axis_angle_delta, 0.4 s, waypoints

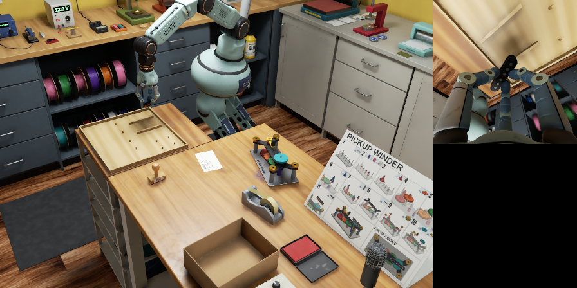R -123 -637 910, -2 -1 -100, -100 8 2, 17, tips 0 -19 146, 12 9 145, -12 9 145. Base. Camera 962 -1961 1824, -40 72 -56, 87 49 1

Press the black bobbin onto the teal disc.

position: 3.1 0.5 2.2; rotation: 0.01 -0.01 1.00 8.4; gripper: 0.1; thumb: 0.0 1.4 -0.7; index: -0.1 -1.1 -0.3; middle: -0.1 -1.0 -0.2
base: 0.0 0.0 0.0
